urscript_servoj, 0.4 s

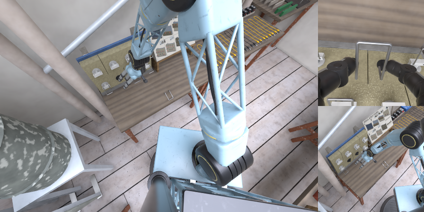R joints -38 33 6 120 5 6 -98, 531 456 273, 23 29 -93, -71 70 5, 44, tips 0 -35 175, 30 95 177, 0 32 178, -30 94 176. Torso joints 636. Base. Camera 0 212 1015, 41 6 -91, 14 -99 0
servoj([-0.6608, 0.5761, 0.0987, 2.0959, 0.0926, 0.1026, -1.7076])
rq_move(182)
set_thumb([0.000, -0.035, 0.175])
set_index([0.030, 0.095, 0.177])
set_middle([0.000, 0.032, 0.178])
set_ring([-0.030, 0.094, 0.176])
set_torso([0.636])
set_base([0.000, 0.000, 0.0000])

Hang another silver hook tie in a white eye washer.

servoj([-0.8341, 0.5776, -0.0128, 1.8500, 0.1036, 0.4311, -1.6122])
rq_move(206)
set_thumb([0.000, -0.026, 0.174])
set_index([0.030, 0.094, 0.177])
set_middle([0.000, 0.020, 0.174])
set_base([0.000, 0.000, -0.0001])
